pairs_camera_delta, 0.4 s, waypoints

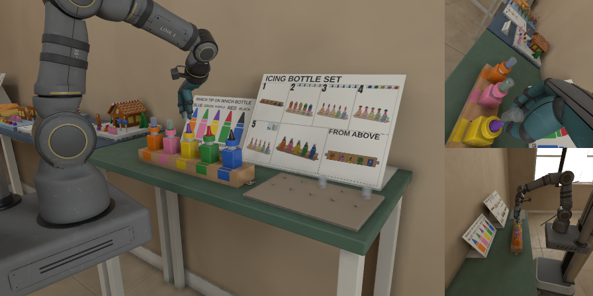R -102 -97 937, 4 96 28, -46 -23 85, 14, tips 13 26 104, 20 53 105, 5 51 104. Base. Camera 329, -4 -96 -28

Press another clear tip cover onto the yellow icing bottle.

position x=+1 y=+5 z=+0 grip=-14 thumb thumb_x=+1 thumb_y=+13 thumb_z=-4 index index_x=-1 index_y=-8 index_z=-2 middle middle_x=+0 middle_y=-6 middle_z=-3 | base forward=+0 left=+0 turn_left=+0.0
